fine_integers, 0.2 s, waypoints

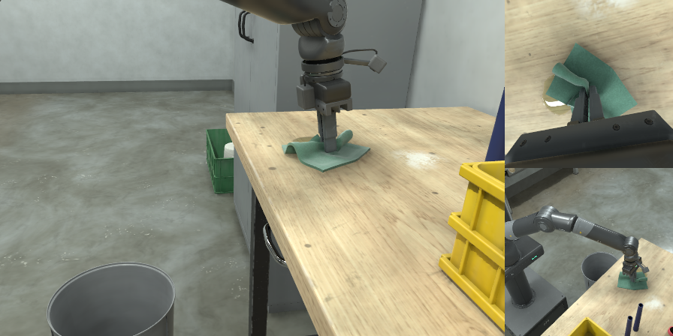R 781 301 919, 17 2 -98, 7 -100 -1, 6. Camera 508 -379 1164, 18 91 -38, 98 -19 2
78101,30057,91855,-31153,-1112,-2714,563

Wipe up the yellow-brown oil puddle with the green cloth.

77689,34300,91324,-31198,-1149,-2694,687
